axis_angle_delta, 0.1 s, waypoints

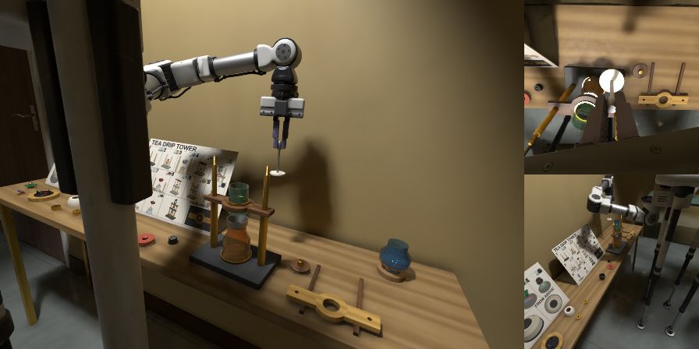R 583 -228 330, 0 0 -100, 11 -99 0, 11. Base. Camera -72 -369 432, 92 26 -28, 29 -96 6

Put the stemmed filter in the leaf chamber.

position: -8.4 6.9 1.0; rotation: 0.97 0.17 0.18 0.5; gripper: 0.0
base: 0.0 0.0 0.0
